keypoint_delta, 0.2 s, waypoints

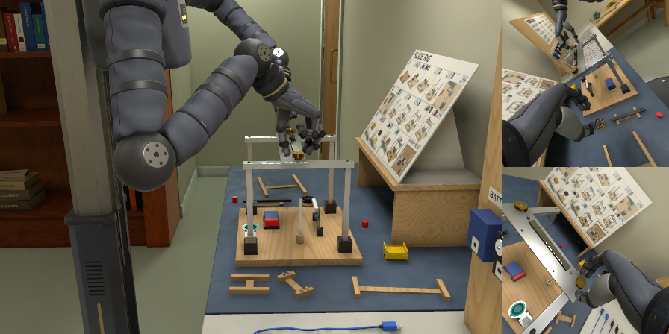R 93 280 997, 0 100 -1, 94 1 35, 32, tips 15 23 124, 24 70 126, 6 69 125, -10 40 66, -21 39 60. L 82 320 1374, 2 99 -14, -16 14 98, 33, tips 15 -23 124, 23 -70 125, 6 -71 125, -10 -40 66, -22 -39 59. Base. Camera 1362, -1 30 95, 100 2 0

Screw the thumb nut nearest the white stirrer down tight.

R501499500510500484488501519t500500500i500500500m500500500r500500500l500500500 L500500501500501504501500495t500499500i500501500m500500500r500500500l500500499
